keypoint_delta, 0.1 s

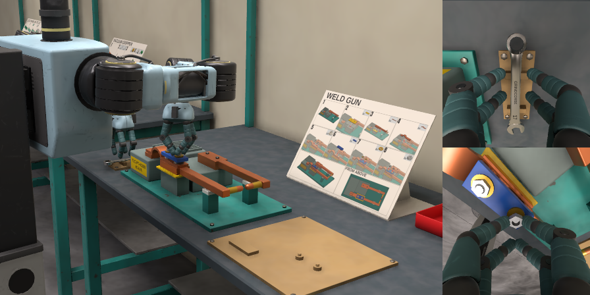R -118 477 1648, -3 99 -17, 98 0 -18, 12, tips 19 -14 130, 19 14 131, -19 4 130, -19 -7 130. L -320 570 1946, 0 100 0, -54 0 84, 27, tips 19 22 131, 19 -22 131, -19 -22 131, -19 22 131. Base. Camera 611, 0 27 96, 100 -1 0

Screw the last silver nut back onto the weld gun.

R501501499497499518462499502t500507497i500488495m500489494r500511495 L500500500497500504502500497t500500500i500499500m500499500r500501501 B500500500
